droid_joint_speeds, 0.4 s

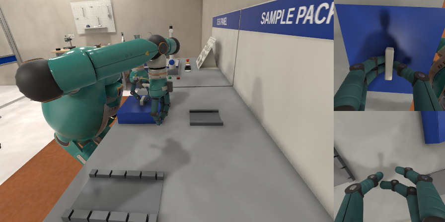R joints 112 83 -68 111 105 -96 -27, 475 -258 955, 0 0 -100, 14 99 0, 10, tips 0 -22 146, 12 21 147, -12 -12 128. L joints 123 34 -68 122 -79 94 -56, 315 -32 926, 4 1 -100, -99 -15 -4, 10, tips 0 13 144, 12 -14 146, -12 -14 146. Torso joints 381. Base. Camera 643 -785 1247, -24 87 -43, 97 24 -5

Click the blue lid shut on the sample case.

[0.00, 0.00, 0.00, 0.00, 0.00, 0.00, 0.00, 0.45, 0.000, -0.056, 0.000, 0.000, 0.056, 0.000, 0.000, 0.135, 0.048, 0.00, 0.00, 0.00, 0.00, 0.00, 0.00, 0.00, 0.88, 0.000, 0.071, 0.033, 0.000, -0.059, 0.020, 0.000, -0.064, 0.023, 0.000, 0.000, 0.000, 0.000]
